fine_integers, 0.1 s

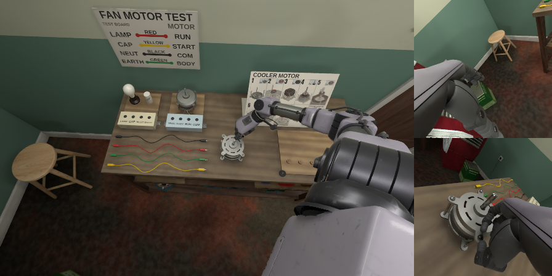R 269 -501 78, 0 -1 -100, 59 81 -1, 7, tips 15 31 108, 22 62 110, 5 44 74, -11 40 66, -27 38 59. L 265 414 197, 0 0 -100, -99 -14 0, 96, tips 15 12 123, 26 -105 124, 5 -106 125, -16 -106 122, -40 -102 103. Base. Head -57 65. Camera 193 -51 953, 23 -35 -91, -84 -54 0
26908,-50112,7813,9694,29816,-171,704,1521,3063,10828,2221,6170,10954,500,4365,7414,-1131,4014,6597,-2705,3760,5921,26511,41407,19743,23703,-20599,-55,9600,1504,1203,12307,2592,-10546,12442,500,-10622,12529,-1612,-10634,12168,-3973,-10203,10318,0,0,0,-9953,11344

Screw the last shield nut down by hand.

26882,-49876,7912,1922,31335,-56,702,1503,3132,10825,2250,6123,10970,500,4366,7424,-1133,4013,6607,-2733,3747,5897,26536,41421,19752,23699,-20597,-44,9600,1500,1194,12310,2592,-10540,12445,500,-10616,12531,-1612,-10632,12168,-3972,-10201,10319,-9,-6,-1,-9953,11344
